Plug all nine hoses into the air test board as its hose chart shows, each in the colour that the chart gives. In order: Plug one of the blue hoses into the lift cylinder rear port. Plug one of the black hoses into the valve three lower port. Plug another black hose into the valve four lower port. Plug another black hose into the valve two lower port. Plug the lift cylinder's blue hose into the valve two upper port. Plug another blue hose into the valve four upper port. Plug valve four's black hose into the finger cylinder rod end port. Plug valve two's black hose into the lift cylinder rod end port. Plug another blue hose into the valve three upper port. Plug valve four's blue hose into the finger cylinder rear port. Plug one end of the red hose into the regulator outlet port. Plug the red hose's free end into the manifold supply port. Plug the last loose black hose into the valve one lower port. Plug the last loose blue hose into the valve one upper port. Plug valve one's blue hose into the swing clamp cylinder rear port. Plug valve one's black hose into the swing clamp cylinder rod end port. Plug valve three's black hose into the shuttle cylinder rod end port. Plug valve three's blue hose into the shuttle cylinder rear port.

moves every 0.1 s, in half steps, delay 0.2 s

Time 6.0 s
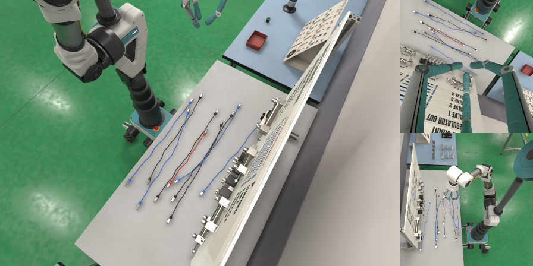C567 R497591368500600501559500581018t500484700i513508700m487508700e418566367

R502442502e503446519
R502442502e505444521
R501444504e503446508
R499442504e502446512
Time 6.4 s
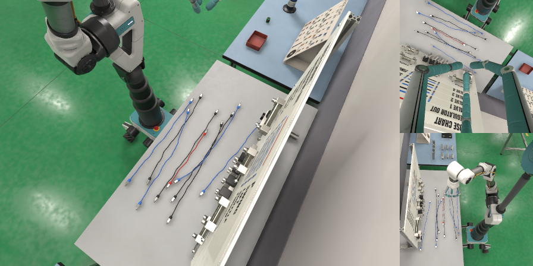C567 R497582367500600500559500581018t500484700i513508700m487508700e418556371

R500444502e502448502
R502444502e503446510
R502442502e505446511
R502440502e504444513
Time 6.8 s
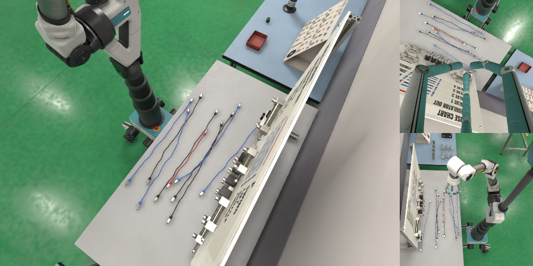C567 R497572367500600500559500581018t500484700i513508700m487508700e419547374

R501440504e503444507
R499442504e502444502
R499444504e502446498
R499444504e501446496
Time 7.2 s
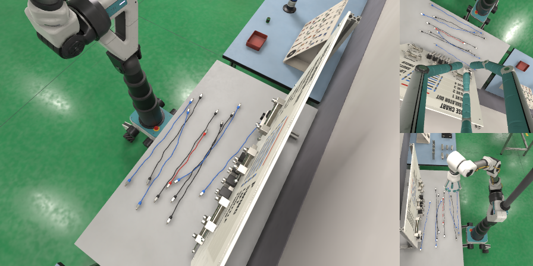C567 R498563367500600500559500581018t500484700i513508700m487508700e419538376

R499444504e502446498
R499444504e502446500
R499446504e502448498
R501446504e502448498
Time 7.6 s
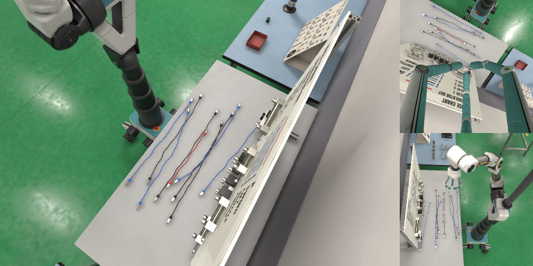C567 R498554367500600500559500581018t500484700i513508700m487508700e419529376

R501446504e502448498
R499446504e501448490
R499452506e497446490
R499462504e493452491
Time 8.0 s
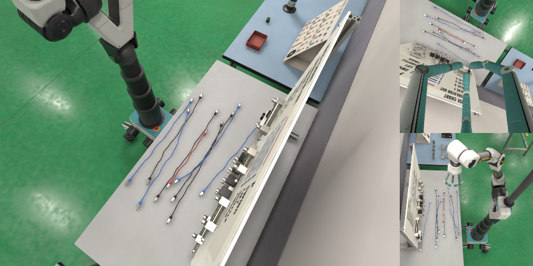C567 R498545367500600500559500581018t500484700i513508700m487508700e420520376

R499474504500500500500e497464495
Re498482498
hold
hold
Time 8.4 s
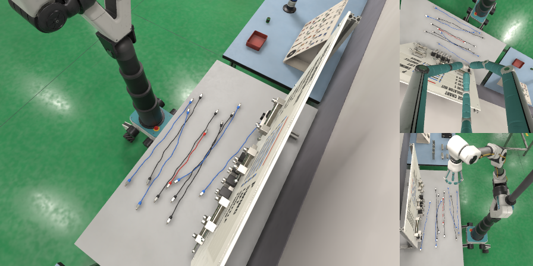C567 R498540367500600500559500581018t500484700i513508700m487508700e419512375

hold
R500500502
R501508494502498502500
R501526478501496506500
R504550456503492510500e510514445
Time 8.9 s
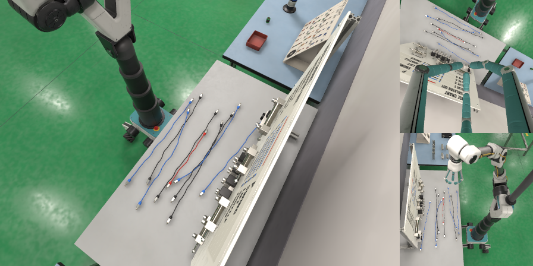C567 R498540367500600500559500581018t500484700i513508700m487508700e418511375

R507574434502486514500e512524419
R508598418504480517500e513536395
R505620406503476519500e512550376
R501640397504470517500e510562362
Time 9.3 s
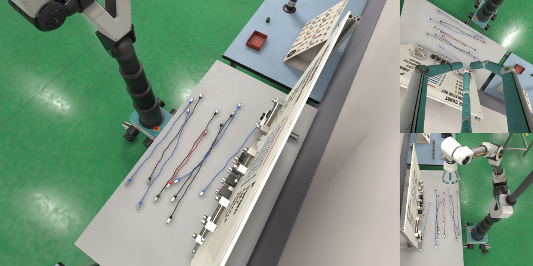C567 R498548359494600501554502584018t500484700i513508700m487508700e420513368

R495658394504466517500e505578351
R489670395502460512500e498594344
R484676399503456508500e491612341
R479678406502454502500e478628343
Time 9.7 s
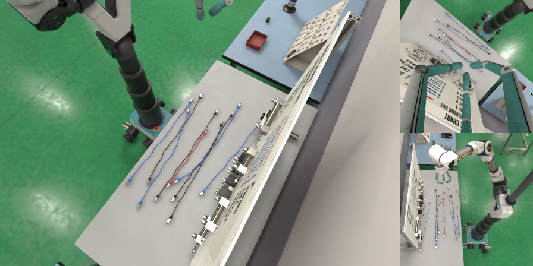C567 R498572341483599502539505592018t500484700i513508700m487508700e421522346

R474674413501454496500e465638351
R469666423499454492500e453644364
R465652432496456485500e441648378
R462636442494460483500e430642397
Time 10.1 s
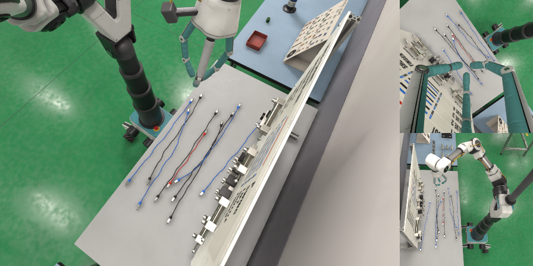C567 R494602325482598499514504599018t500484700i513508700m487508700e418541321

R461618450493464481500e423636414
R460600456493468479500e419622432
R461582464491474480500e421604448
R464564471490478482500e425590461
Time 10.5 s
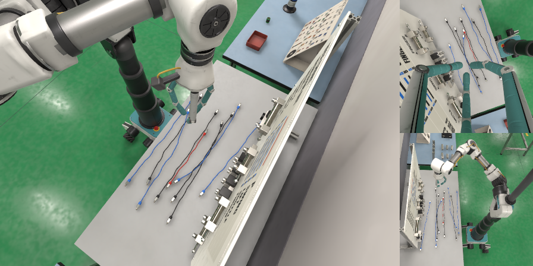C567 R489624314492599493491507599018t500484700i513508700m487508700e408564303

R469546479490482484500e433574472
R474532486492486487500e446554482
R481520491e459540488
R488510496497496495500
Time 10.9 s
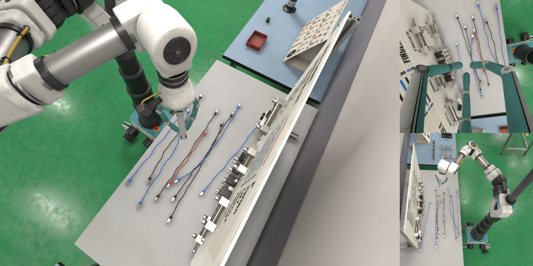C567 R484635308503599487480513597018t500484700i513508700m487508700e396580296

hold
hold
hold
R499498504
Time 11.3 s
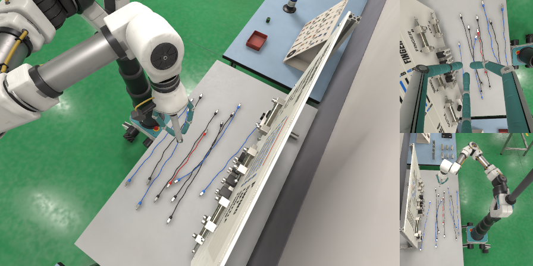C567 R482637307507599485477516596018t500484700i513508700m487508700e391584294

R500500502
R502508498498498500500
R503518494496496499500e493526495
R504530488492496497500e497538495
R504540484490496497500e493554493
R507550479486494496500e491566493
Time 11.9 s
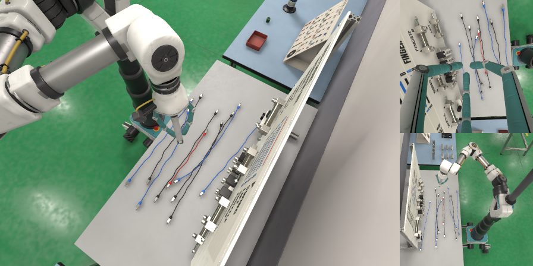C567 R483639306507599485477516596018t500484700i513508700m487508700e391586294

R505558477484494496500e493572495
R504566474482494495500
R500568474482494495500
R494566473481494493500e475594503
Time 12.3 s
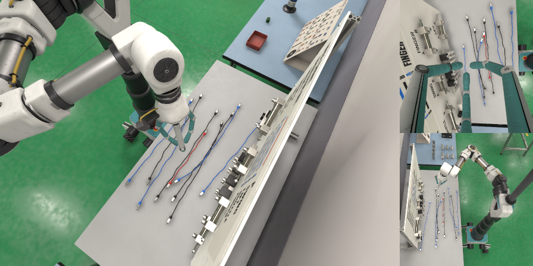C567 R484647302509597479474523594018t500484700i513508700m487508700e391595293

R490566472481494493500e473608506
R484564473481496493500e468608510
R482560473479496495500e464590511
R479550479480498495500e466578513
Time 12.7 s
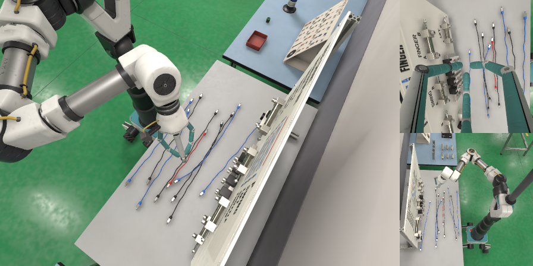C567 R484658297513594470472533590018t500484700i513508700m487508700e389608293

R476542482480498495500e464566513
R478534485482500495500e464554513
R478528487486500498500e468544512
R483520491488500498500e474534510
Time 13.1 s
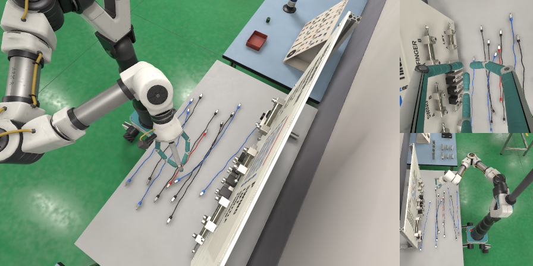C567 R481667291516590460471543586018t500484700i513508700m487508700e384622295

R486514496e479522507
Re485512504
R496500501
hold
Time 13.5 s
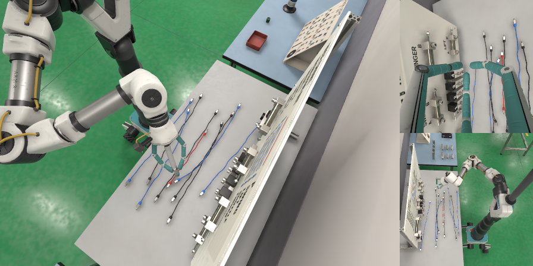C567 R478671289518587454472549582018t500484700i513508700m487508700e380628297

hold
R503506507498502500500t500498500i502501500m498501500
R511518510496504499500
R522546515494508499500
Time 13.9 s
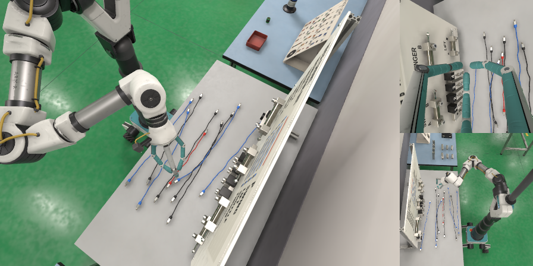C567 R477671288518587454472550582018t500484700i513508700m487508700e380629297

R534572519490512499500
R543598522486518498500
R551614526484522498500
R557624528482526497500
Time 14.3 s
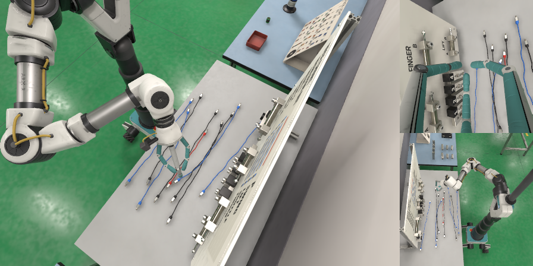C567 R481679290516585450476553582022t500482700i515509700m485509700e384633298

R559626529480526497500
R560628531480526497500
R560626531480524497500
R560626533482522497500
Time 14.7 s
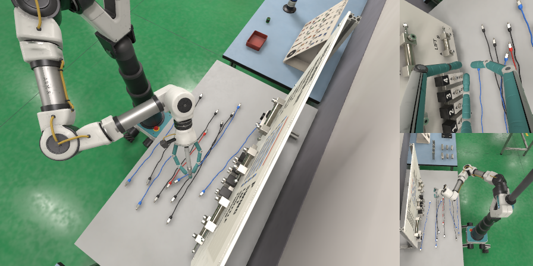C567 R490699293508580440488560579022t500482700i515509700m485509700e397646305

R558624531484518498500
R554622530488516498500
R551616527490512499500
R545604523492510497500
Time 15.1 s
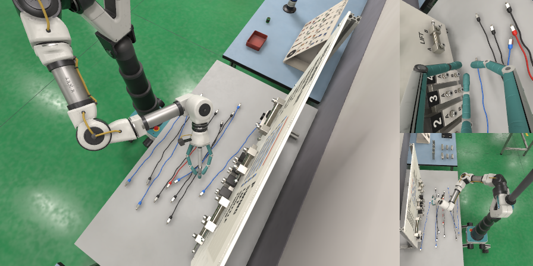C567 R499720297500574432498568574022t500482700i515509700m485509700e412657317

R536590517494506497500
R525564512
R515542508
R507522505
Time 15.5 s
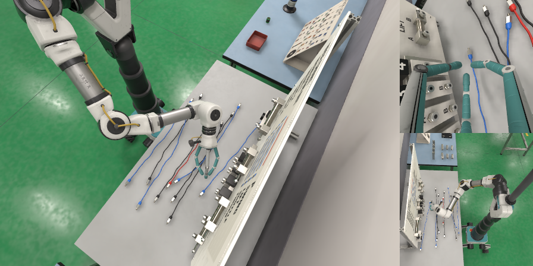C567 R506738300496571429503571571022t500482700i515509700m485509700e422664328

hold
hold
R500498502500500500500
hold
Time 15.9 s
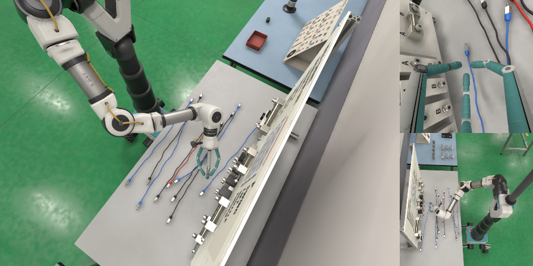C567 R508742300497571429503571570022t500482700i515509700m485509700e425666332

hold
R501506490
R502520474
R501538454
R500550441
R498552443
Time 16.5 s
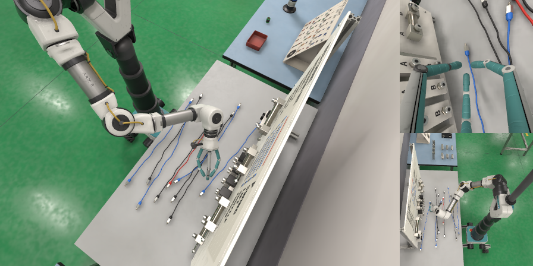C567 R508743298497571429503571570022t500482700i515509700m485509700e425666332

R498546455
R498534471
R498524484
R499514494
